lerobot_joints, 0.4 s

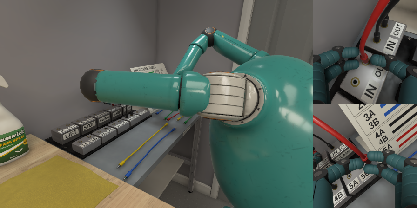R joints 135 33 -120 114 -134 75 65, 575 -47 975, 85 -13 -50, -31 -90 -29, 1, tips 0 -10 130, 12 12 132, -12 5 130. L joints 97 54 -81 72 -81 33 -109, 720 105 933, 53 -51 -68, -77 -62 -14, 16, tips 0 17 129, 12 -17 131, -12 -16 130. Torso joints 440. Base. Camera -102 622 1262, 65 -69 -33, -72 -69 3
{"right_j1.pos": 134.9, "right_j2.pos": 33.3, "right_j3.pos": -120.3, "right_j4.pos": 114.1, "right_j5.pos": -134.2, "right_j6.pos": 75.5, "right_j7.pos": 64.6, "right_grip.pos": 1, "right_thumb_x.pos": 0.0, "right_thumb_y.pos": -9.9, "right_thumb_z.pos": 129.7, "right_index_x.pos": 11.5, "right_index_y.pos": 11.5, "right_index_z.pos": 131.7, "right_middle_x.pos": -11.5, "right_middle_y.pos": 4.8, "right_middle_z.pos": 130.1, "left_j1.pos": 96.7, "left_j2.pos": 53.7, "left_j3.pos": -80.7, "left_j4.pos": 72.4, "left_j5.pos": -80.8, "left_j6.pos": 32.5, "left_j7.pos": -108.6, "left_grip.pos": 13, "left_thumb_x.pos": 0.0, "left_thumb_y.pos": 17.1, "left_thumb_z.pos": 129.3, "left_index_x.pos": 11.5, "left_index_y.pos": -16.5, "left_index_z.pos": 130.7, "left_middle_x.pos": -11.5, "left_middle_y.pos": -16.1, "left_middle_z.pos": 130.4, "t1.pos": 440.5, "forward.pos": 0.0, "left.pos": 0.0, "turn_left.pos": 0.0}

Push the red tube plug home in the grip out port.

{"right_j1.pos": 134.8, "right_j2.pos": 33.3, "right_j3.pos": -120.3, "right_j4.pos": 114.1, "right_j5.pos": -134.3, "right_j6.pos": 75.5, "right_j7.pos": 64.6, "right_grip.pos": 0, "right_thumb_x.pos": 0.0, "right_thumb_y.pos": 2.0, "right_thumb_z.pos": 120.6, "right_index_x.pos": 11.5, "right_index_y.pos": -7.4, "right_index_z.pos": 116.8, "right_middle_x.pos": -11.5, "right_middle_y.pos": 8.8, "right_middle_z.pos": 133.4, "left_j1.pos": 97.3, "left_j2.pos": 52.6, "left_j3.pos": -80.1, "left_j4.pos": 71.0, "left_j5.pos": -81.2, "left_j6.pos": 35.1, "left_j7.pos": -119.2, "left_grip.pos": 4, "left_thumb_x.pos": 0.0, "left_thumb_y.pos": 11.6, "left_thumb_z.pos": 129.3, "left_index_x.pos": 11.5, "left_index_y.pos": -12.0, "left_index_z.pos": 130.7, "left_middle_x.pos": -11.5, "left_middle_y.pos": -11.6, "left_middle_z.pos": 130.4, "t1.pos": 440.5, "forward.pos": 0.1, "left.pos": -0.1, "turn_left.pos": 0.0}
